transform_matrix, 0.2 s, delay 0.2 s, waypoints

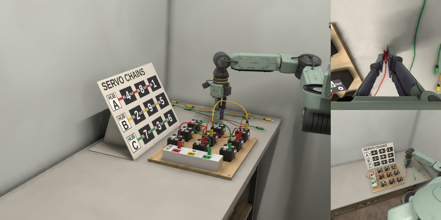R 646 -208 46, -2 -1 -100, -21 -98 1, 10. Base. Camera 175 1448 604, 38 -87 -30, -91 -41 3
matrix: 0.978 -0.210 -0.015 0.646 -0.210 -0.978 -0.008 -0.208 -0.013 0.011 -1.000 0.046; gripper: 0.010
base: 0.000 0.000 0.000

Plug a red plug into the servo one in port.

matrix: 0.999 0.037 -0.038 0.647 0.037 -0.999 -0.015 -0.202 -0.039 0.014 -0.999 0.049; gripper: 0.008
